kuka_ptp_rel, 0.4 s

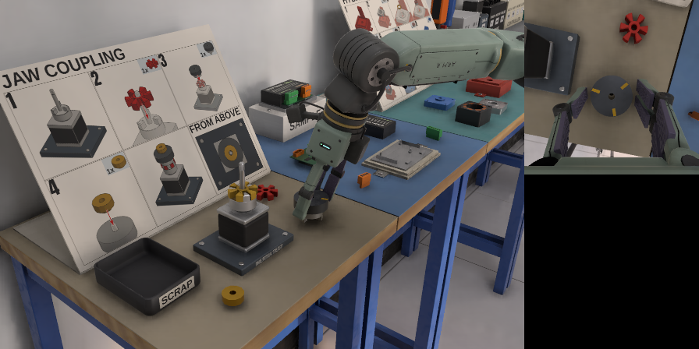R joints 50 96 -75 138 -90 86 59, 579 146 888, 25 16 -96, 52 -85 0, 72. Torso joints 618. Camera -57 602 1322, 78 -44 -45, -50 -87 -1

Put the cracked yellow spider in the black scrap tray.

PTP_REL {A1 -0.16, A2 1.32, A3 2.91, A4 -0.96, A5 2.98, A6 1.13, A7 -0.16}
